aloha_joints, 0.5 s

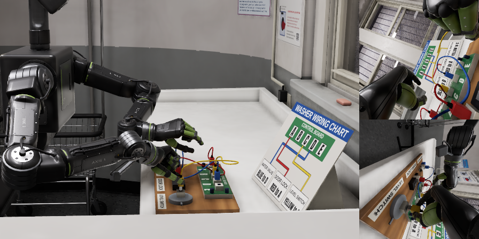R joints 10 60 -22 117 84 -38 -89, 469 -220 938, 76 10 -65, -10 99 4, 4, tips 15 32 124, 16 59 126, 6 45 63, -10 42 56, -22 42 51. L joints 71 7 -105 104 -18 -99 71, 517 -47 991, 78 28 -56, -62 43 -65, 17, tips 15 -24 124, 15 -70 125, 6 -43 74, -10 -40 66, -21 -39 60. Torso joints 457. Base. Camera 491 -1819 1478, -1 98 -22, 100 1 0
[1.237, 0.128, -1.837, 1.815, -0.320, -1.726, 1.247, 0.18, 0.015, -0.024, 0.124, 0.015, -0.070, 0.125, 0.006, -0.043, 0.074, -0.010, -0.040, 0.066, -0.021, -0.039, 0.060, 0.183, 1.054, -0.384, 2.042, 1.465, -0.665, -1.560, 0.05, 0.015, 0.032, 0.124, 0.016, 0.059, 0.126, 0.006, 0.045, 0.063, -0.010, 0.042, 0.056, -0.022, 0.042, 0.051, 0.457, 0.000, 0.000, 0.000]

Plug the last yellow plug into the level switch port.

[1.237, 0.128, -1.837, 1.815, -0.320, -1.726, 1.247, 0.18, 0.015, -0.024, 0.125, 0.015, -0.070, 0.125, 0.006, -0.043, 0.075, -0.010, -0.040, 0.066, -0.021, -0.039, 0.059, 0.180, 1.050, -0.386, 2.031, 1.472, -0.662, -1.577, 0.00, 0.018, 0.058, 0.114, 0.020, 0.035, 0.115, 0.006, 0.045, 0.063, -0.011, 0.042, 0.056, -0.022, 0.042, 0.050, 0.457, 0.000, 0.000, 0.000]
